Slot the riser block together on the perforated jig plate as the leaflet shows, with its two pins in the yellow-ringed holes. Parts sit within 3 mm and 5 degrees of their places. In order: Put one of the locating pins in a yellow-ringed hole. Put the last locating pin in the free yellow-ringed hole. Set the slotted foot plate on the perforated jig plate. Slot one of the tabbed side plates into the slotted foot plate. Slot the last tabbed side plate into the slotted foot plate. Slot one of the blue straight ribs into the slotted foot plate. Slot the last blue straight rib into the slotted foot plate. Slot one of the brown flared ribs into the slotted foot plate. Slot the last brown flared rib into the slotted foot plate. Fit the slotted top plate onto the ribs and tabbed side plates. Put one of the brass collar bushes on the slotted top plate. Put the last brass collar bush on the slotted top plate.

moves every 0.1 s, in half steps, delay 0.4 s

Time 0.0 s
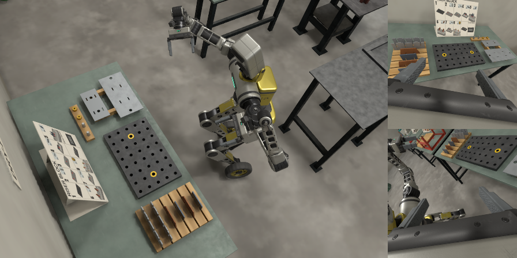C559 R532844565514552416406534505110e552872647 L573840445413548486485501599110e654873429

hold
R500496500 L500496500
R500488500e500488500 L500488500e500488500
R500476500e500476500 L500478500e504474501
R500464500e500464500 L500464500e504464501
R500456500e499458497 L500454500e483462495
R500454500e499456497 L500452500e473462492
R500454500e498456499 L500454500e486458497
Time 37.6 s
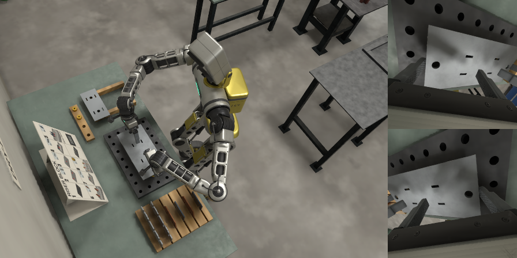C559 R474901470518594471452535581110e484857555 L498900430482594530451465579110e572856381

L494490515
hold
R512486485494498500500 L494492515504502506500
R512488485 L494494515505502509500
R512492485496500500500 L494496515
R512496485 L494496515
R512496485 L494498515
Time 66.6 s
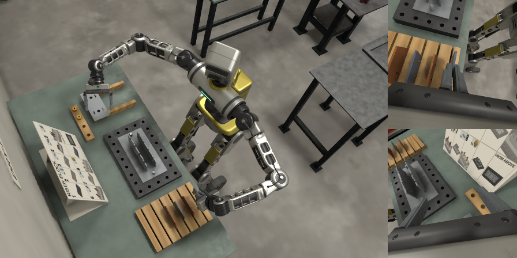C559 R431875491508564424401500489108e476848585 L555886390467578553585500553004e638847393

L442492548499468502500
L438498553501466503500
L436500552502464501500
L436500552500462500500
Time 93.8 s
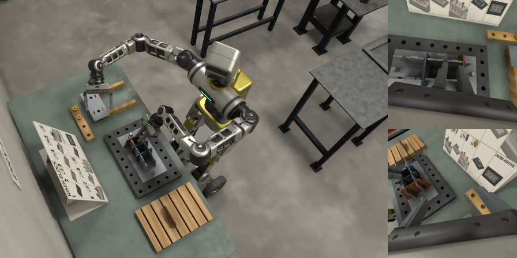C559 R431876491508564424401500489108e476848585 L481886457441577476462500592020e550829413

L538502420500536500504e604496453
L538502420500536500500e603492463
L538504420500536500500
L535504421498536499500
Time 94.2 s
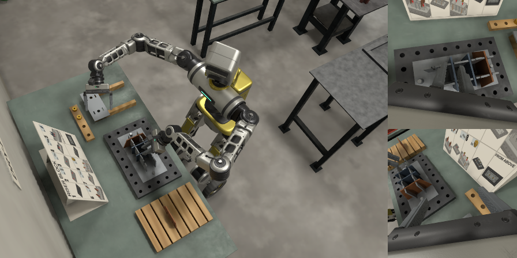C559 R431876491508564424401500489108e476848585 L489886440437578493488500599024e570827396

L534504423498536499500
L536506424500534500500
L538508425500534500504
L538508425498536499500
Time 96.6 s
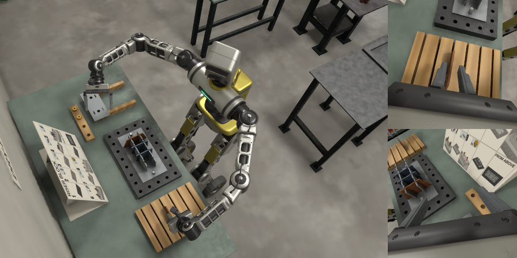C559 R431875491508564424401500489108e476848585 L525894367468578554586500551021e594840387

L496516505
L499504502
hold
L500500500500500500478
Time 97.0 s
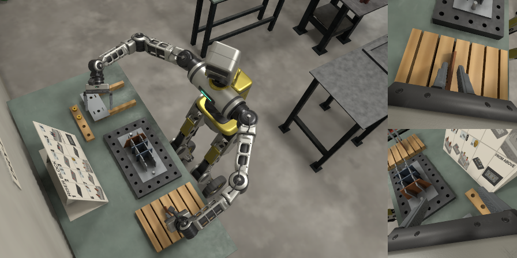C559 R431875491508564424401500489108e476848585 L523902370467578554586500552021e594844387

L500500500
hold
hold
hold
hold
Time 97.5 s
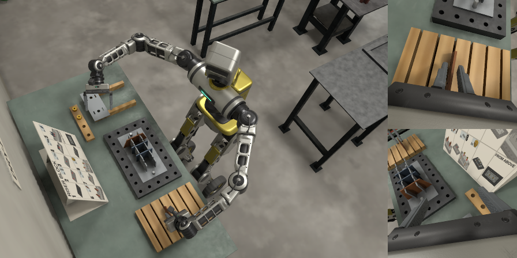C559 R431875491508564424401500489108e476848585 L523903370467578554586500552019e593845387

L500476500
L500450500e510466495
L500424500500500500500e513456494
L500410500
L500408500
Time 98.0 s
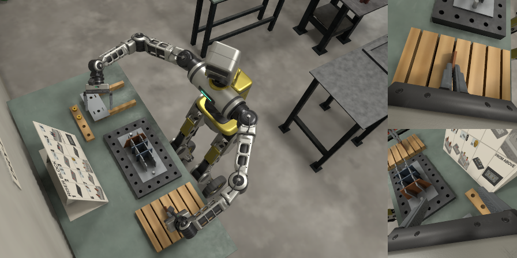C559 R431876491508564424401500489108e476848585 L523903370467578554586500552004e593845387

L499414504500498500500
L492432516500490500500
L484452530500480500500
L478476541500472500500
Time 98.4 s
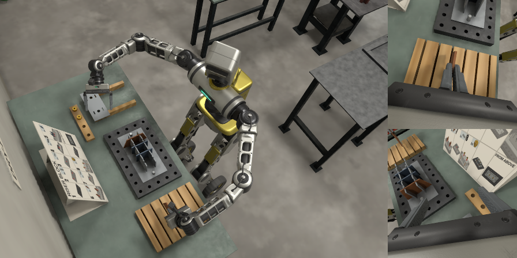C559 R431876491508564424401500489108e476848585 L523887370468578554586500552004e596837386

L477490547502466501500
L476498551502464501500
L475498553501464503500
L473498552499464502500
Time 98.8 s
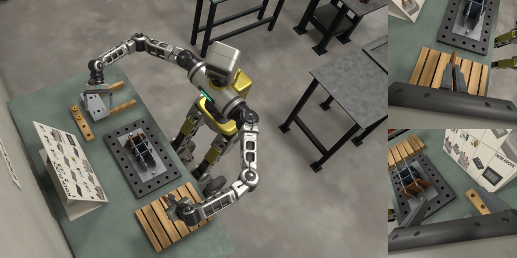C559 R431876491508564424401500489108e476848585 L520874375462578549579500561004e601831386

L476498551500464500500
L476498551502462501500e512480503
L476498551502462501500
L476498551501462498500
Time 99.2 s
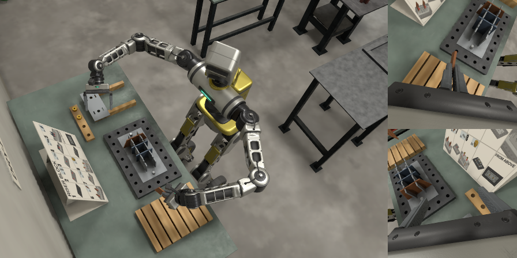C559 R431876491508564424401500489108e476848585 L515874386450578538561500580004e611830385

L476498551501464498500
L476498551500464500500
L478498551502462501500
L478498551502462501500
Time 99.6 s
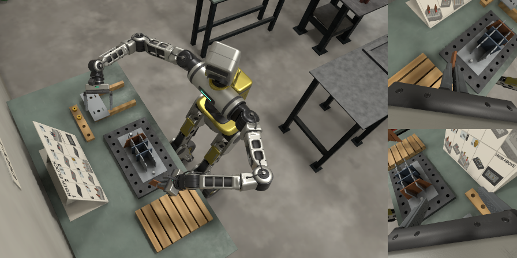C559 R431876491508564424401500489108e476848585 L509874397441578523536500593004e614826386

L478498550500462500500
L478498550500462500500e437472512
L478498550502462501500e431476516
L478498550502462501500e425482520
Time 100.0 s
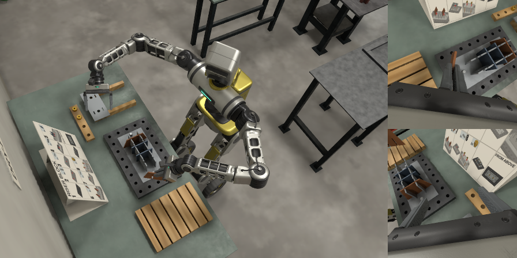C559 R431875491508564424401500489108e476848585 L504874408437578506509500600004e608821387

L478498550500462500500e420484524
L480498550500464500500e417486530
L481498548502466501500e419488537
L485500539502470501500
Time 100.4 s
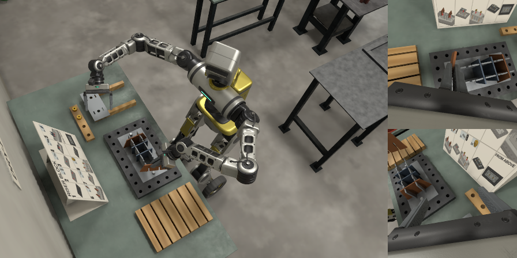C559 R431876491508564424401500489108e476848585 L499874419438578488481500598004e596815389

L490504531500476500500
L495518517500486500500
L499528508
L500520500
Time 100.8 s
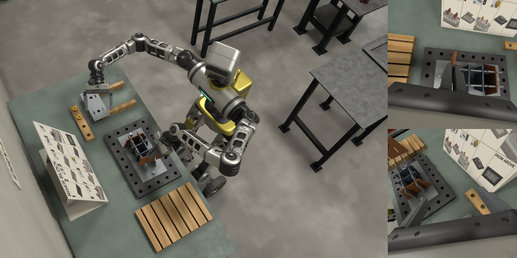C559 R431876491508564424401500489108e476848585 L495874429443578473456500590004e578812395

hold
hold
L499504502
L499512502499498502500
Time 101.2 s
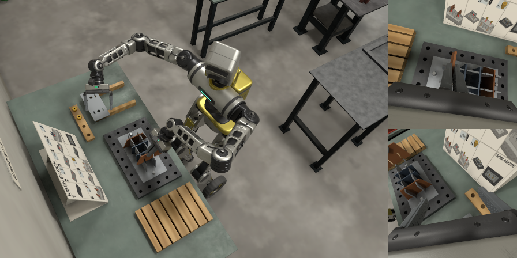C559 R431876491508564424401500489108e476848585 L493878433446578468449500586004e570813399

L501524503
L501532503
L502536501e490516503
L500536500e490514503
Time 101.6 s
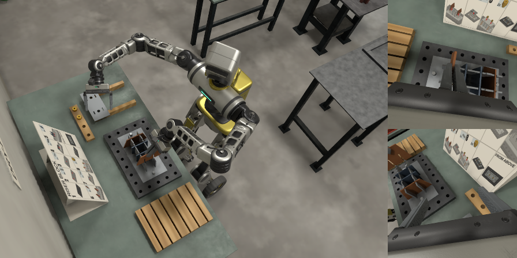C559 R431876491508564424401500489108e476848585 L493879433446578468449500586004e569814399

L500536500
L500534500
L500530500
L500526500
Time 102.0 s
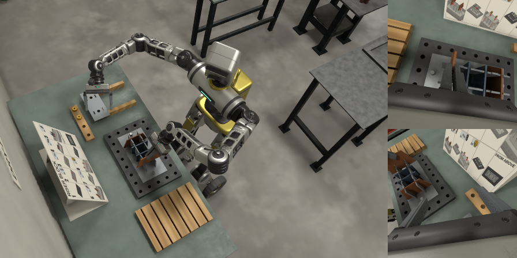C559 R431876491508564424401500489108e476848585 L493886433446577467448500585004e567818399

L500524500
L500520500
L500512500
hold
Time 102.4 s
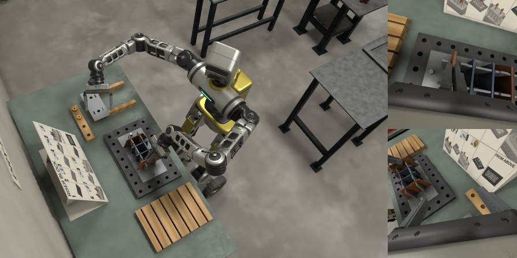C559 R431876491508564424401500489108e476848585 L493894433446577467448500585004e565822400

hold
L500498500
hold
hold
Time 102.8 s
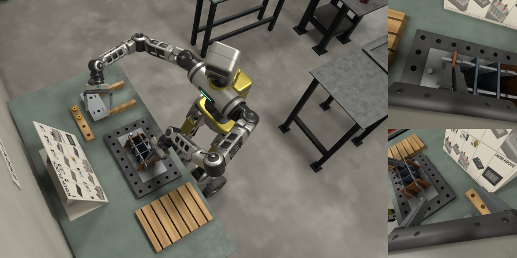C559 R431876491508564424401500489108e476848585 L493897433446577467448500585004e565825400

hold
L500500500500500500514
L500500500500500500512
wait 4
R498504506500498500500 L502492501
R491516522504492501500 L507474505
R482532540506484500500 L514456503500502500500
R475546559508476501500 L522448498499506502500
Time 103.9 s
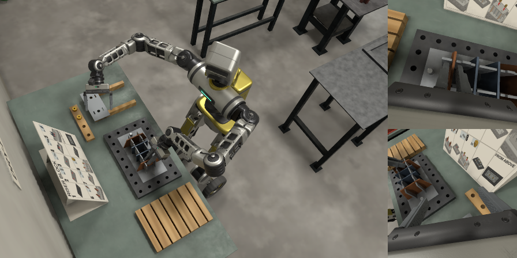C559 R431875491508564424401500489108e476848585 L493897433446577467448500585016e565825400

R470556570512472503500 L526452484497510503504
R469560574513470505500 L528468468495518507500e566478468
R467560573511470504500 L532482452496524509507e588490462
R467558573511472504500 L538488442496528509500e611502458
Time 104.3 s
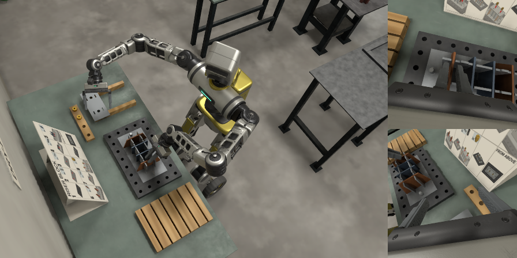C559 R429879496513566426401500483108e475849584 L495892433446577468448500586016e567822399

R470552566511476504500 L540488436496532511500e625508466
R478540551509480504500 L540488436497532514500
R485526533507486505500 L539488438499532514505e637526485
R492512514 L541488441499532513500e632534498
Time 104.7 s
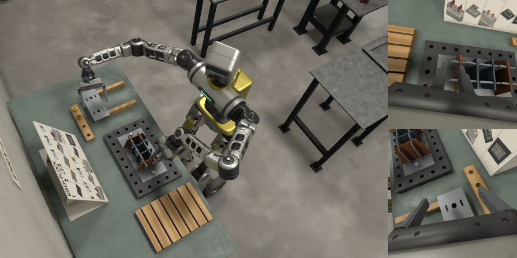C559 R422892512526572436408500462108e473852578 L501884427438574473460500591023e581818392

L536488446498528510500e604526509
L527490459498520510500e573518511
L517494472500514506500e548512508
L508498486
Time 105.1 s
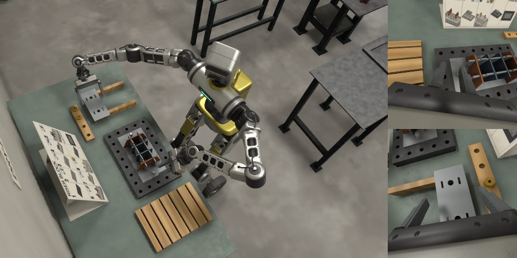C559 R417900523533576444414500448108e469852568 L510882413427567487482500598028e609821386

L501498496499502502504
hold
hold
hold
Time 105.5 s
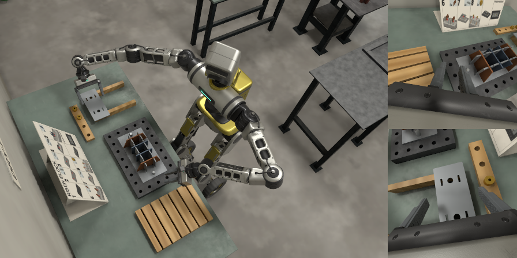C559 R417901523533577445415500448108e469852568 L516880404421562499499499600028e627826388

hold
R503518499
R506534496
R507538494 L500502500501500498503
R504534495
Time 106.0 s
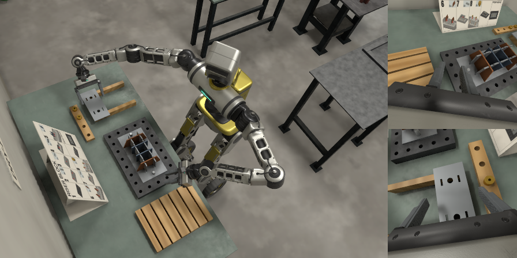C559 R417901523533577445415500448108e469852568 L516879404421561500500500600032e628826389

R505532493 L500500500500500500494
R503528493
R501516496
hold
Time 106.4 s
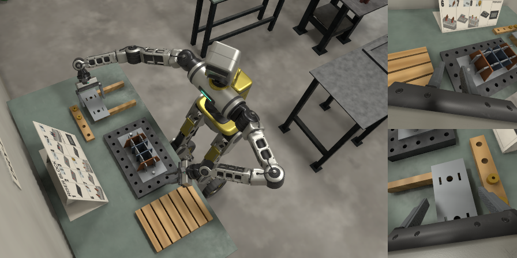C559 R418906522533577445415500448108e469854568 L516879404421561500500499600035e628826388

hold
R500500500500500500460
R500500500501500498460
R500500500500500500460
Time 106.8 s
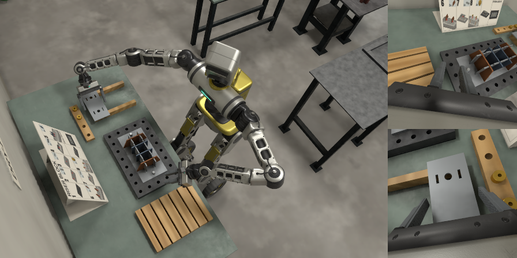C559 R418912521533577445415500448108e470857566 L516879404421561500500499600029e628826388

R501500498500500500490
R501500498501500498490
R501500498500500500490
hold
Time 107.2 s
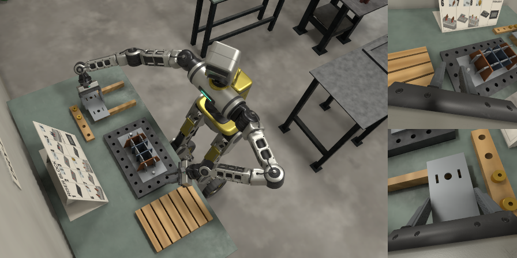C559 R418912521533577445415500448089e470857566 L516879404421561500500499600029e628826388

hold
hold
hold
R500474500
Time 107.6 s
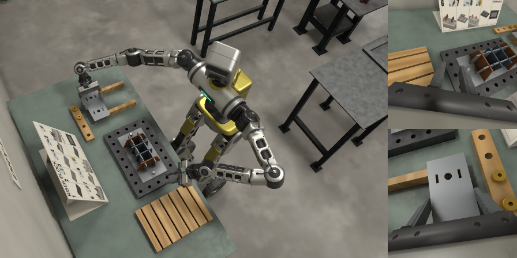C559 R418912521533577445414500448090e470857566 L516879404421561500500499600029e628826388

R500446500
R501418498
R507406494
R522412476
R543430457 L501500498
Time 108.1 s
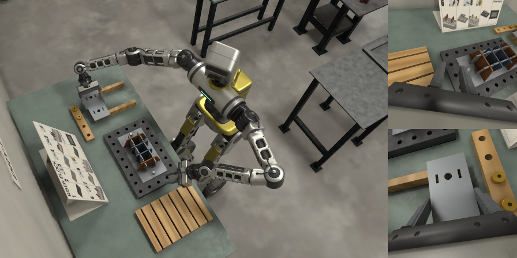C559 R418909521533577446414500448090e470856567 L516880404421561500499499600029e628826388

R561458438
R570482426
R574494422
R575496420
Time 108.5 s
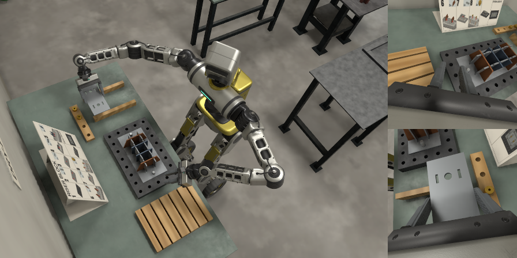C559 R422892518533577446414500448090e470850573 L516879404421561500500499600029e628826388

R577496419
R577496419
R575496418
R575496418
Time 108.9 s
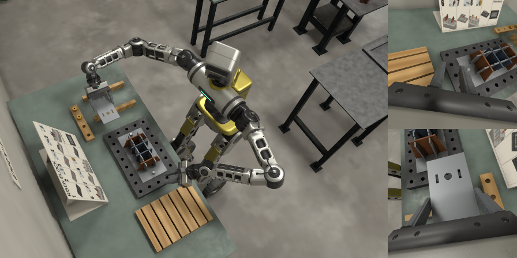C559 R437888502533577446414500448090e473851579 L516879403421561500500499600029e628826388

R575496418
R576496420e487512456
R575496420e487512452
R575496420e488514444
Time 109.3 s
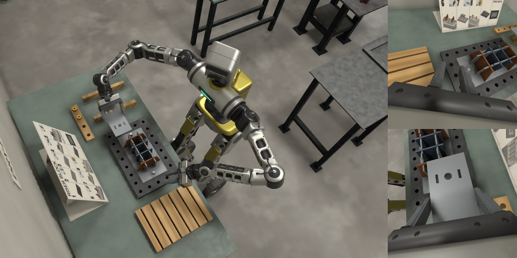C559 R453888484533577446414500448090e472853577 L516879403421561500500499600029e628826388

R574494422
R572494425
R559498437
R544502453
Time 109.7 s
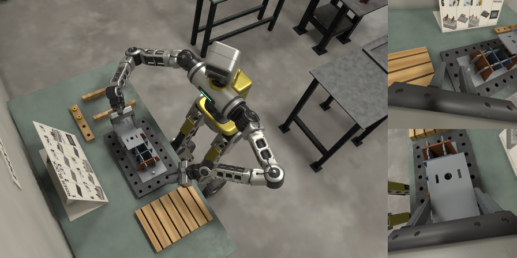C559 R470889466533577446414500448090e470856567 L516880403421561500499499600029e628826388

R525514475
R510522491
R502518501501500498500
hold
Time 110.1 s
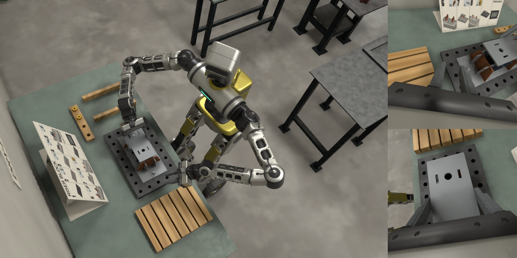C559 R484889451533577446414500448090e468860553 L516880403421561500499499600029e628826388

hold
R500496500
hold
R500502500497500501500
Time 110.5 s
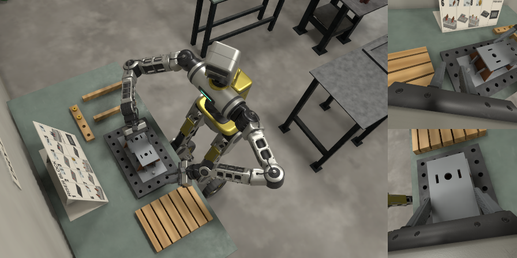C559 R486893449533577446414500448090e469862550 L516880403421561500500499600029e628826388

R502506501
R501506503497500501500
R499502502
R501500503
hold
R503500503
